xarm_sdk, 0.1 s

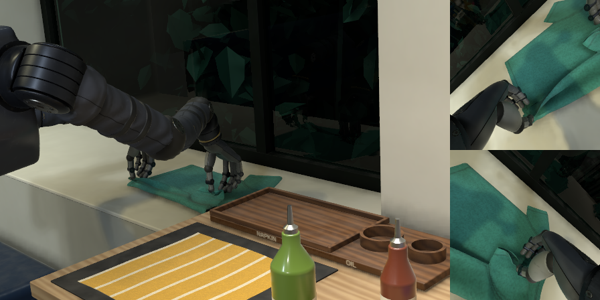R 688 -107 30, -25 6 -97, 94 -24 -25, 22, tips 15 28 125, 21 65 125, 4 65 125, -12 66 122, -28 68 109. L 688 163 31, -25 6 -97, -94 23 25, 23, tips 15 -28 124, 21 -66 125, 4 -65 125, -12 -66 121, -28 -68 109. Base. Camera -797 -1203 652, 78 56 -27, 56 -82 -7
right.set_servo_cartesian([688.0, -106.7, 30.4, -165.4, 0.3, 75.8])
right.set_gripper_position(197)
right.move_thumb(14.9, 27.9, 124.6)
right.move_index(20.9, 64.8, 125.0)
right.move_middle(4.3, 65.5, 125.2)
right.move_ring(-12.4, 65.9, 121.8)
right.move_little(-27.8, 67.9, 109.1)
left.set_servo_cartesian([688.1, 163.5, 31.5, 165.3, -0.1, -103.9])
left.set_gripper_position(200)
left.move_thumb(15.3, -27.8, 124.2)
left.move_index(20.6, -65.5, 125.0)
left.move_middle(4.3, -65.3, 125.4)
left.move_ring(-12.3, -66.1, 121.4)
left.move_little(-27.7, -67.9, 109.2)
base.move(0.0, 0.0, 0.0)

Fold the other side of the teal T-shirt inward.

right.set_servo_cartesian([693.8, -107.3, 29.4, -167.6, 0.3, 75.8])
right.set_gripper_position(194)
right.move_thumb(15.0, 27.8, 124.5)
right.move_index(21.6, 64.8, 125.3)
right.move_middle(4.2, 65.3, 125.2)
right.move_ring(-12.4, 66.2, 121.7)
right.move_little(-27.8, 67.8, 109.2)
left.set_servo_cartesian([692.8, 162.1, 31.7, 167.0, 0.1, -103.9])
left.set_gripper_position(202)
left.move_thumb(15.2, -27.7, 124.2)
left.move_index(20.6, -65.6, 124.9)
left.move_middle(4.1, -65.7, 124.9)
left.move_ring(-12.3, -65.8, 121.5)
left.move_little(-27.6, -67.5, 109.2)
